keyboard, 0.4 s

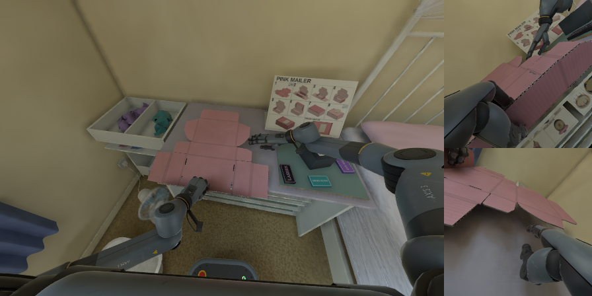R 238 597 513, -14 99 7, -90 -16 41, 49, tips 28 82 93, 33 142 96, 6 153 101, -22 144 97. L -74 594 291, 16 91 37, -35 40 -84, 0, tips 17 -39 123, 24 -53 124, 6 -50 123, -13 -46 119. Base. Head 3 48. Camera 1363, 0 74 67, 100 0 0

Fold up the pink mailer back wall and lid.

R> d13 f1 s6 e1 L> e5
